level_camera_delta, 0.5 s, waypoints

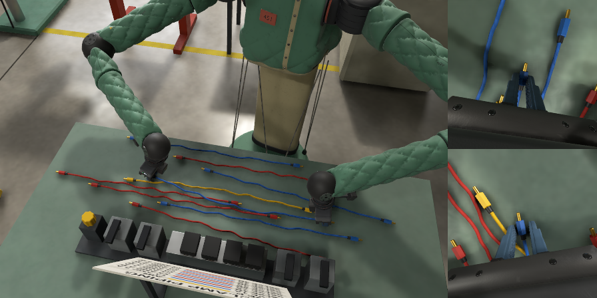R -260 1117 737, -23 96 12, 46 0 89, 24. L 341 1117 554, 25 97 -5, -21 0 -98, 13. Base. Camera 1991, 0 79 61, 100 0 0

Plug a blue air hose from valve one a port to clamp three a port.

R501500501500500500476 L499500501500500500487 B500500500
